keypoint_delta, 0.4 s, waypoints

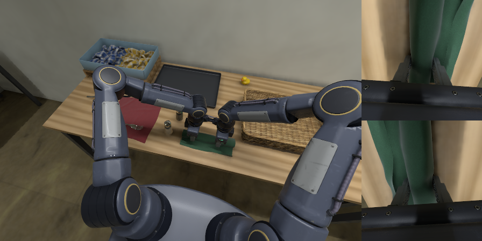R 183 696 367, 0 100 0, 26 0 97, 41. L 63 697 398, 0 100 0, -27 0 -96, 39. Base. Head 15 55. Camera 711, 0 82 57, 100 0 0

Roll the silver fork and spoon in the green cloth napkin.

R500501499502500509498499494 L500500500502500506498500494 B500500500 E501500
